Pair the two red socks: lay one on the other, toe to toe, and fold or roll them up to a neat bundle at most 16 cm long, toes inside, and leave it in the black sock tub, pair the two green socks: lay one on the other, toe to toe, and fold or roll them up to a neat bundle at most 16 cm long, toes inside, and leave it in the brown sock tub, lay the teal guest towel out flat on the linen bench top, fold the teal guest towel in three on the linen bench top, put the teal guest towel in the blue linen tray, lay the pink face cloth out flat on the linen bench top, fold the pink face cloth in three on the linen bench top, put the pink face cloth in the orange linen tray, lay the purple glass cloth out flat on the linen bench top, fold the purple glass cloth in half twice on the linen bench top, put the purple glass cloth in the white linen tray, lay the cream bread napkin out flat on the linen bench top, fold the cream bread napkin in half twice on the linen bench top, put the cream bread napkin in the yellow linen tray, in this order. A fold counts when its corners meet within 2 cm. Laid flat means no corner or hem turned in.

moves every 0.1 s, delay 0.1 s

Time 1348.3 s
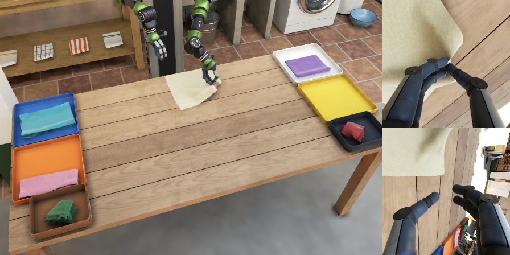C548 R453798650544561434534421449023t500479645i512519646m488519646e378738743 L522830636523596487584474452000t500506646i512494647m488494647e509748730

hold
hold
hold
hold
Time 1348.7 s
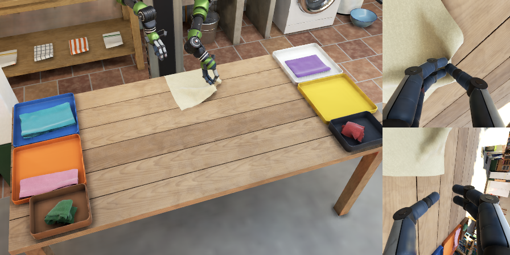C548 R452798650544561434534421449023t500479645i512519646m488519646e378738743 L521829636523596487584474453000t500506646i512494647m488494647e509748730

L506500495500501501500
L512500490
L520500483501502502500
L526500477502503502500
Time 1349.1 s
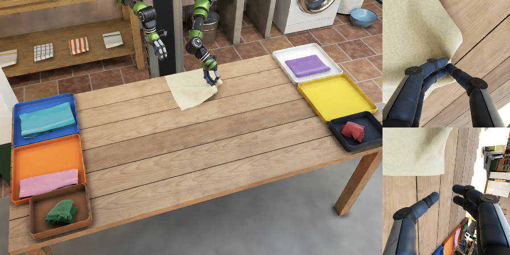C548 R452798650544561434534421449023t500479645i512519646m488519646e379738743 L524830634522597487584474452000t500506646i512494647m488494647e510748729

L531500475502504503500
L534499475502504503500
L536499476
L537499477500501501500
